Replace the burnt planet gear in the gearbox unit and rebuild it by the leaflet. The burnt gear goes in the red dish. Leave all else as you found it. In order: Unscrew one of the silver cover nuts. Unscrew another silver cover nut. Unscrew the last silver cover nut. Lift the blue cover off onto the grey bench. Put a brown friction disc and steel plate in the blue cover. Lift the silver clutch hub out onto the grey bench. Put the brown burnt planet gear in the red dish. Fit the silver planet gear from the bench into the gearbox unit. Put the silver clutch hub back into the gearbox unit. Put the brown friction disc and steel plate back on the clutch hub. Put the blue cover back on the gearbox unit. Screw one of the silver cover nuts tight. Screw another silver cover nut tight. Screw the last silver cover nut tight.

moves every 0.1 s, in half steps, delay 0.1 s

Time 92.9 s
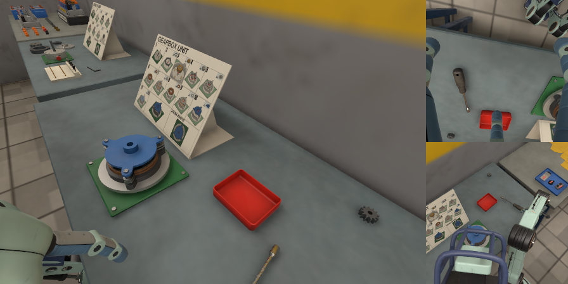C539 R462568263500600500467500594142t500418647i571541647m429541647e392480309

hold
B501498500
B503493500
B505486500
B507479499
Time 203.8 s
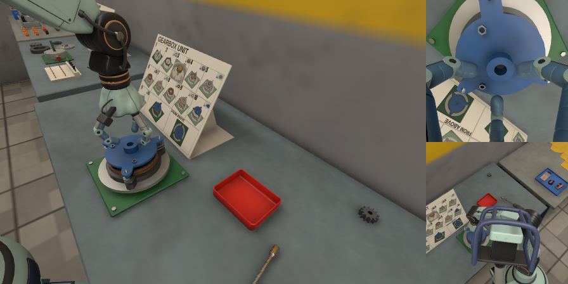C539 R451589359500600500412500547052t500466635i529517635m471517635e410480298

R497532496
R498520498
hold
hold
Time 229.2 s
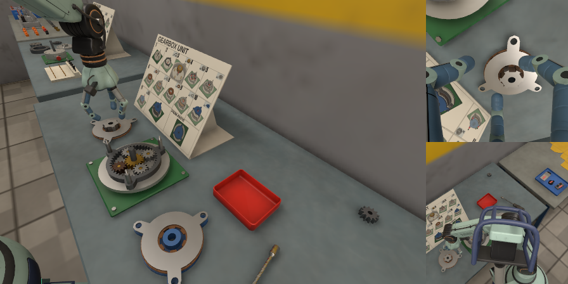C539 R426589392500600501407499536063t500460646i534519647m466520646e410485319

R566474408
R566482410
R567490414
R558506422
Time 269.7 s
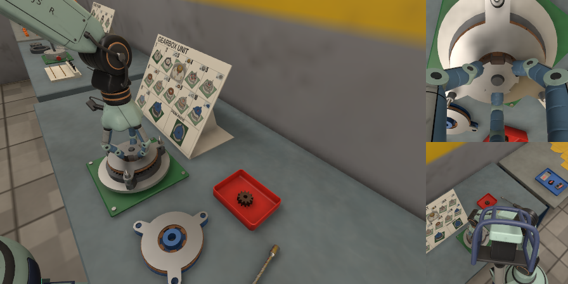C539 R450597358500600500579500562037t500474646i523514646m478513646e412481301

R502506498
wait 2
R500502498t500524488i469483481m529483481
R500500498t500509497i488493496m511493496
R500498498t500499500i501500500m499500500
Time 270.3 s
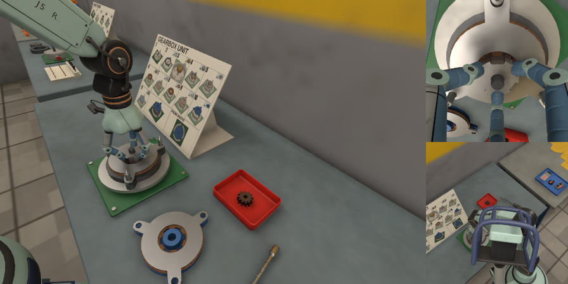C539 R450599358500600500579499562034t500476645i522513645m479513645e413481302

R500498498t500497500i502501500m498501500
R500498498t500496499i503502499m497502499
R500494498t500483500i513508500m485508500
R500474500t500469500i527516499m471516500
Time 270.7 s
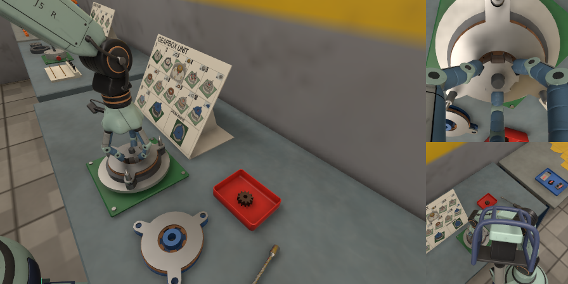C539 R450599358500600500579499562042t500471646i526515646m476515646e412481302

R500456500t500463500i534520499m466519500
R505446493t500462500i535520499m465520500
R512448479t500476501i523513500
R529458452500498500500t500488501
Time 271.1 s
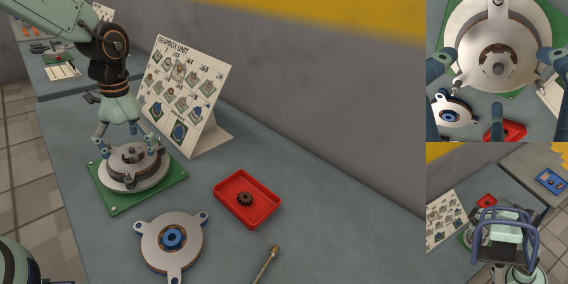C539 R450590357501600500579499562118t500433647i558534647m443533647e409479298

R547474426t500494500
R561492405498498500500t500497499
R566506400498498500500t500499499
R568518399
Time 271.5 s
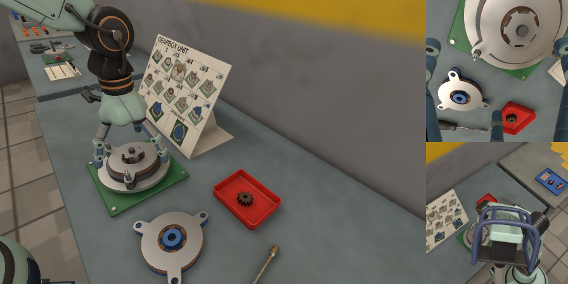C539 R459584342500600501578499563142t500418647i571541647m430541646e405478291

R567528402498498498500
R565538404498496498500
R560546409
R550560423498498498500
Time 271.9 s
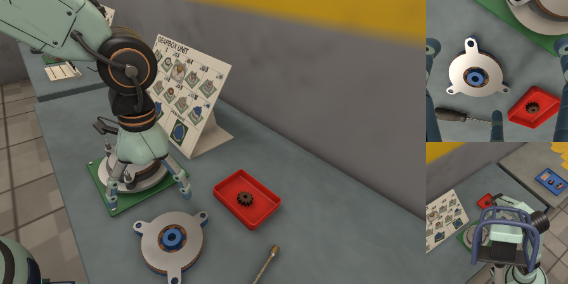C539 R473590321500600501576500564142t500419647i570540647m430541646e408478291

R542570441
R527564462
R513546483
R503526495
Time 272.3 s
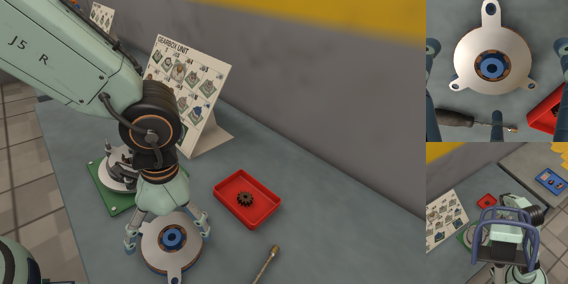C539 R482603308500600500576500565142t500419647i570540647m430541646e419482293

hold
hold
R500500500500498500500
hold
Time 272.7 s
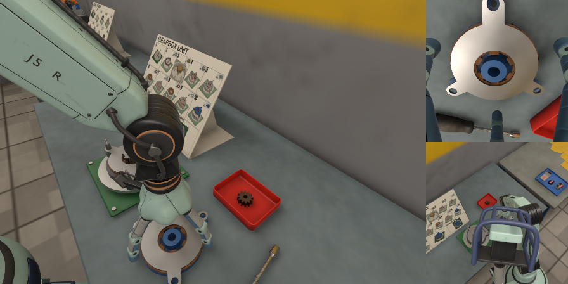C539 R483606307500600500576500565142t500419647i570540647m430541646e422483293

hold
R503512495
R504524491
R503526493
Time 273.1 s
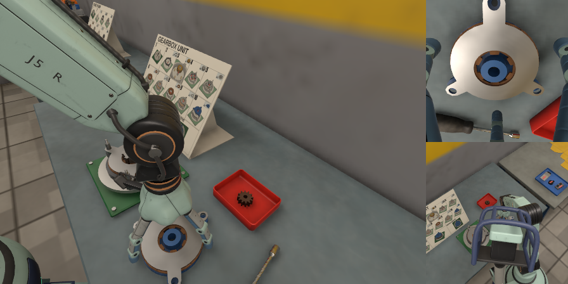C539 R483607307500600500575500566142t500419647i570540647m430541646e423483293

R500522498
R498518500
R500516500
hold
